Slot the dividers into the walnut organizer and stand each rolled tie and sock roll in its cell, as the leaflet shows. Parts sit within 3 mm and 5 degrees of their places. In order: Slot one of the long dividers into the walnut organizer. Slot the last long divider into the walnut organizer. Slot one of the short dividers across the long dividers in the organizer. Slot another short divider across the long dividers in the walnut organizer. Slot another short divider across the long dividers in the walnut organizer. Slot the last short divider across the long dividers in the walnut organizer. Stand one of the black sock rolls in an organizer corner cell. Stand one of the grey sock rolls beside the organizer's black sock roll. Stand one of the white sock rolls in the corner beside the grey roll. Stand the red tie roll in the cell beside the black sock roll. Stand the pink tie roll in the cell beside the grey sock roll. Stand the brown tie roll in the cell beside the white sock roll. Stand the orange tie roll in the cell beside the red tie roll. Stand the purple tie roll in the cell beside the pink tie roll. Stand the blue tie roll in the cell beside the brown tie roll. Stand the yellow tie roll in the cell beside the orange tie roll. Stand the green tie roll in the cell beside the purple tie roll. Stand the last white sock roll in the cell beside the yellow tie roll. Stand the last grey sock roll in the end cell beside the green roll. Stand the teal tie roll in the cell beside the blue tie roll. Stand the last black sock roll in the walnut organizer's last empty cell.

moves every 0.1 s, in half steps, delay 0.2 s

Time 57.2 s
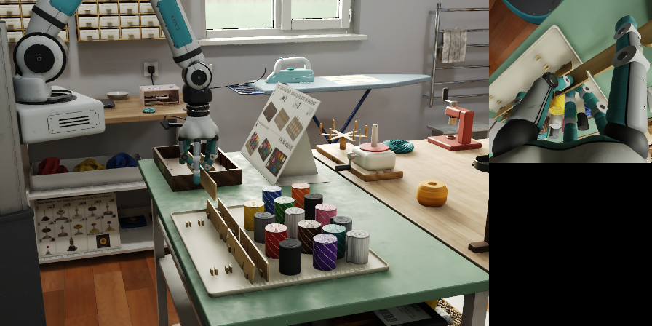C516 R470615630501600499596499529000t500494645i594470644m506507647r494507647l410471645e425462619

R485500585t500525481r515480483
R485500585
R485500585
R485500582502498499500
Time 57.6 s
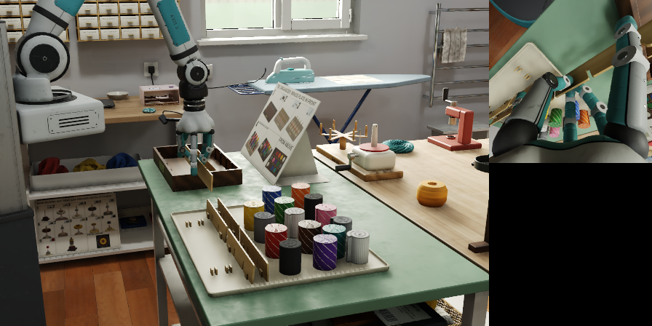C516 R467616649502600500596498529000t500494645i594470644m506507647r494507647l410471645e423463628

R486500584
R486500584
R486500584
R485500582
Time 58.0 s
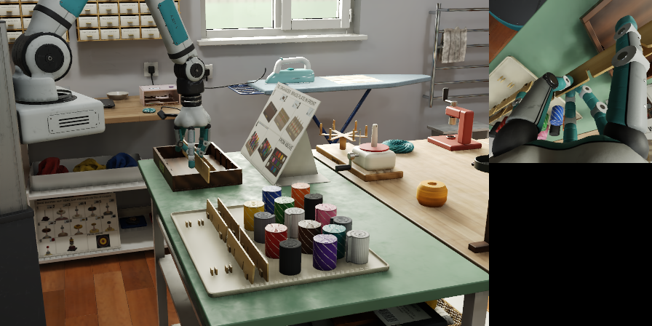C516 R464616668503600500595497530000t500494645i594470644m505507647r494507647l410471645e421465638

R483500582502500499500
R481502580
R483502579503498498500
R483502579
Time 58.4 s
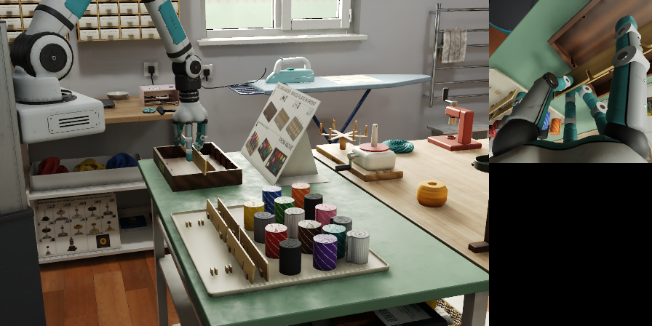C516 R460617686503600500595497530000t500494645i594470644m505507647r494507647l410471645e419468647

R483502579
R482506577
R478512575
R478518572502500499500
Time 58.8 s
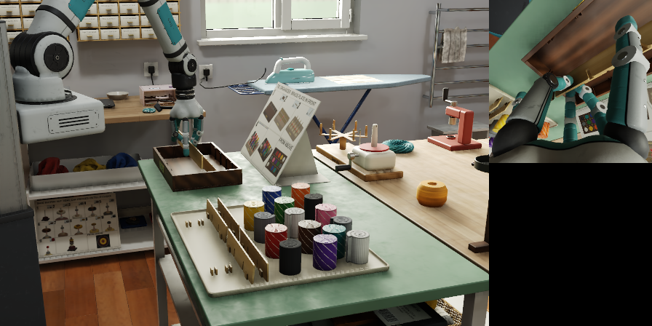C516 R456618704504600501595496530000t500494645i594470644m505507647r494507647l410471645e416473656

R479522567
R483520554
R486514539
R491508521
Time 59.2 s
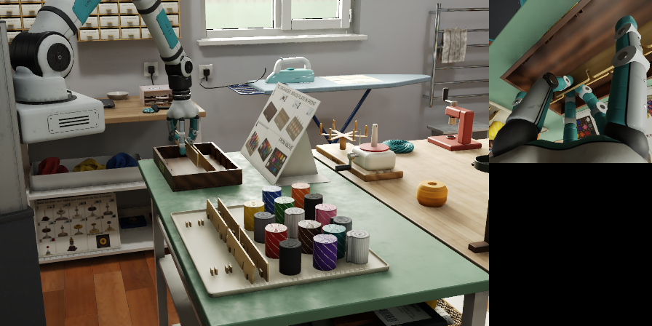C516 R451622721505600501595495530000t500494645i594470644m505507647r494507647l410471645e415480665

R496502508
hold
Rt499525480m483477479r515481483
hold
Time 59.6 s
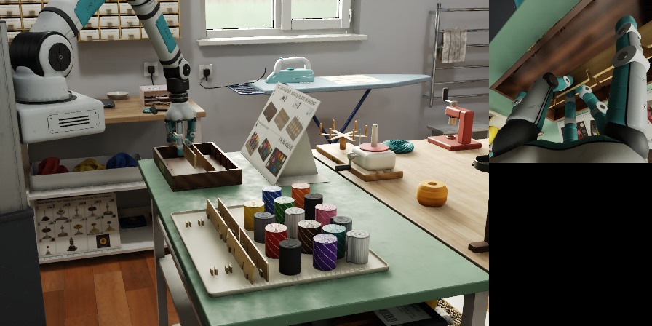C516 R449624727505600501595495530000t500494645i594470644m505507647r494507647l410471645e414483669

hold
hold
R501496494
hold
hold
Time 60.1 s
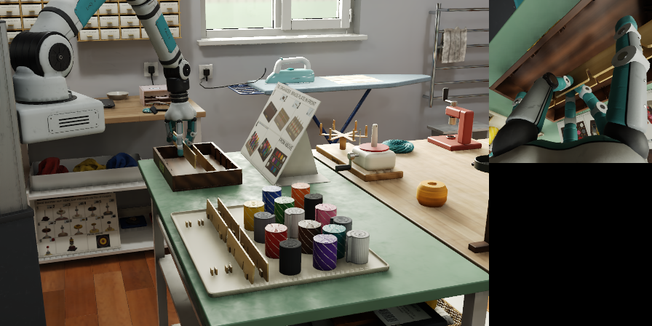C516 R449624727505600501595495530000t500494645i594470644m505507647r494507647l410471645e414483669

hold
R499500496500500497500
R498502497502498496500
R498502497504498495500
